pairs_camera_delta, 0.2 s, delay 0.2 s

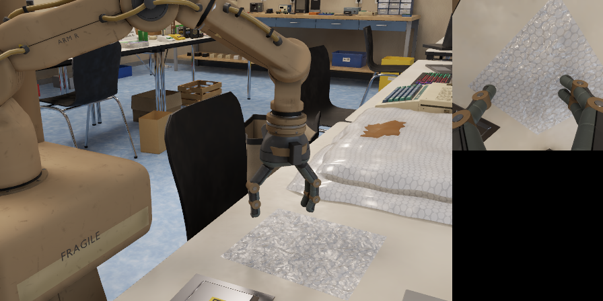R 90 89 744, 0 95 32, 95 -10 28, 76, tips 0 -46 122, 10 44 123, -10 44 123. Camera 1122, 0 -95 -32

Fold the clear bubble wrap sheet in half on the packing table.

position x=+0 y=+30 z=+10 grip=-1 thumb thumb_x=+0 thumb_y=+1 thumb_z=-1 index index_x=+0 index_y=+0 index_z=+0 middle middle_x=+0 middle_y=+0 middle_z=+0
